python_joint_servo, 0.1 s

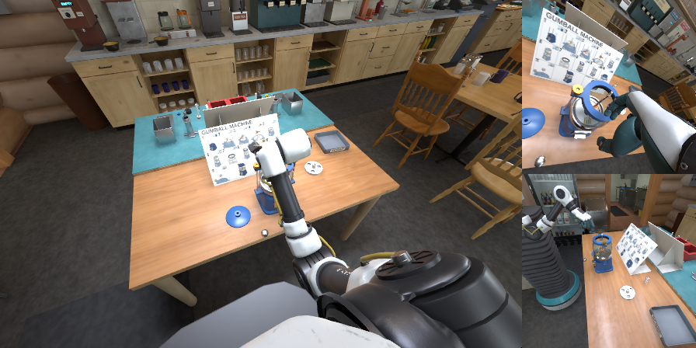R joints 17 6 116 -10 -100 24, 468 -303 327, 0 1 -100, 88 -48 -1, 40, tips 15 19 124, 24 74 125, 6 74 125, -10 41 66, -21 39 59. Torso joints 458. Base. Head -25 48. Camera 62 -37 839, 61 -28 -74, -42 -91 0
arm.servo_j([0.301, 0.111, 2.023, -0.181, -1.745, 0.413])
arm.gripper.move(0.040)
arm.move_thumb(0.015, 0.019, 0.124)
arm.move_index(0.024, 0.074, 0.125)
arm.move_middle(0.006, 0.074, 0.125)
arm.move_ring(-0.010, 0.041, 0.066)
arm.move_little(-0.021, 0.039, 0.059)
torso.move(0.458)
base.move(0.000, 0.000, 0.000)
head.move(-0.435, 0.838)

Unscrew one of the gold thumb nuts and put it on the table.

arm.servo_j([0.370, 0.102, 1.883, -0.339, -1.745, 0.608])
arm.gripper.move(0.039)
arm.move_index(0.023, 0.073, 0.125)
arm.move_ring(-0.010, 0.041, 0.065)
head.move(-0.432, 0.839)
